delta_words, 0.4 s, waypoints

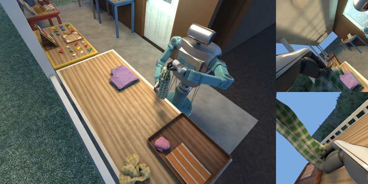R 263 1007 827, 54 -1 -84, -84 0 -54, 11, tips 15 33 124, 21 60 125, 4 59 126. L 258 693 810, -40 77 50, 48 64 -60, 0, tips 16 -37 125, 22 -48 125, 5 -46 125. Base. Camera 1970, 3 77 64, 100 -4 0

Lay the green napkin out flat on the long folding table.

R right 0 close 11t500506500i500492500m500491500 L right 0t500484495i498508496m500503498 B500500500
